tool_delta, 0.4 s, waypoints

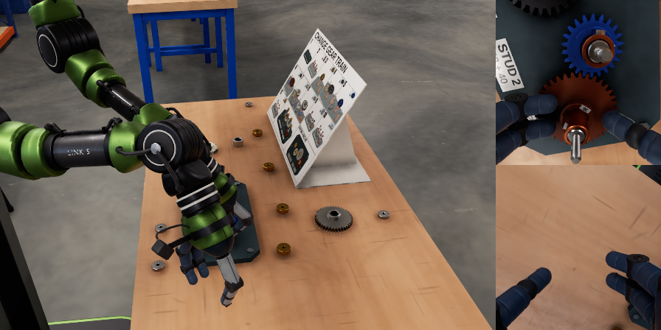R -69 568 550, 0 100 0, -67 0 74, 52, tips 0 -35 145, 12 34 147, -12 34 147. L -76 670 786, 1 100 0, 98 -1 -18, 38, tips 0 29 130, 12 -26 130, -12 -26 130. Base. Camera 698, -1 53 85, 100 2 0

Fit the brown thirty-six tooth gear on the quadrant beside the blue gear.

R500500500500500500501t500500500i500500500m500500500 L499500461500500500501t500499500i500499501m500498501 B500500500
